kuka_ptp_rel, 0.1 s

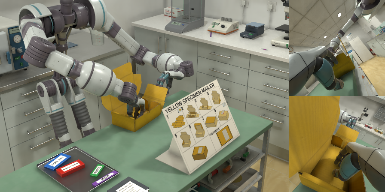R joints 108 32 -123 90 -39 44 111, 617 -33 905, -18 0 -98, -13 99 3, 20, tips 22 38 153, 30 78 154, 6 77 154. L joints 24 43 -8 95 126 -74 -82, 569 244 953, 9 -73 -67, -9 67 -74, 66, tips 21 -15 153, 30 -101 155, 6 -101 154. Torso joints 530. Base. Camera 1962 -1328 1905, -63 65 -42, 72 69 -2

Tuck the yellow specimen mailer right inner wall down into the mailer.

R: GRIP(24.5)
L: PTP_REL {A1 0.14, A2 -0.59, A3 -0.17, A4 0.72, A5 -0.22, A6 0.58, A7 0.29}
L: GRIP(66.2)
